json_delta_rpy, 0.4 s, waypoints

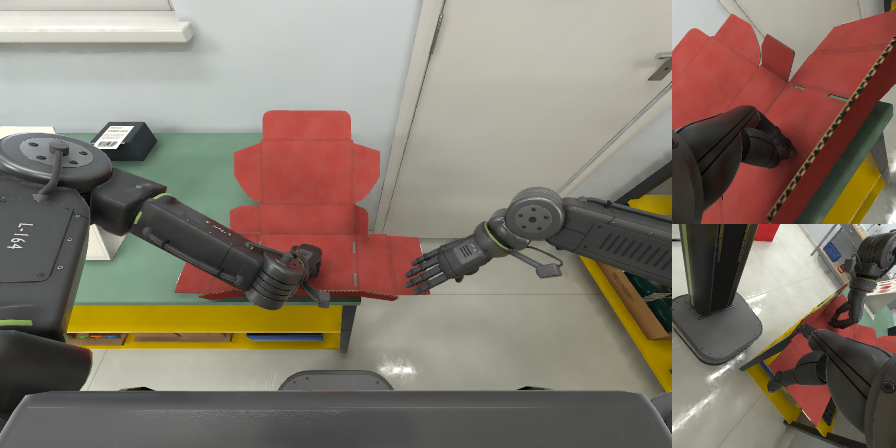R 330 -238 820, 4 -17 -99, -22 96 -17, 81, tips 15 24 105, 23 120 82, 3 130 85, -15 122 81, -32 104 71. L 367 51 773, 1 0 -100, -95 31 -1, 0, tips 12 -42 102, 18 -37 104, 5 -41 104, -10 -42 102, -23 -44 92. Base. Head 0 54. Camera 123 -1 1306, 58 0 -81, 0 -100 0

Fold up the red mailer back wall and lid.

{"right": {"position": {"x": -55.5, "y": 15.7, "z": -4.1}, "rotation": {"roll": -0.2, "pitch": 0.4, "yaw": 8.3}, "thumb": {"thumb_x": -0.4, "thumb_y": 0.3, "thumb_z": 0.0}, "index": {"index_x": 1.0, "index_y": 0.9, "index_z": -0.8}, "middle": {"middle_x": 0.4, "middle_y": -0.7, "middle_z": 0.9}, "ring": {"ring_x": 0.0, "ring_y": -0.1, "ring_z": 0.1}, "little": {"little_x": 0.1, "little_y": 0.0, "little_z": 0.0}}, "left": {"position": {"x": -0.4, "y": 1.2, "z": -7.8}, "rotation": {"roll": 0.1, "pitch": 0.3, "yaw": 0.1}, "thumb": {"thumb_x": 6.1, "thumb_y": -27.3, "thumb_z": -19.2}, "index": {"index_x": -2.3, "index_y": 15.5, "index_z": -8.7}, "middle": {"middle_x": -0.5, "middle_y": 9.0, "middle_z": -4.9}, "little": {"little_x": 0.1, "little_y": -0.7, "little_z": 0.0}}, "base": {"forward": -0.2, "left": 0.1, "turn_left": 0.0}, "head": {"pan": -0.1, "tilt": 0.0}}
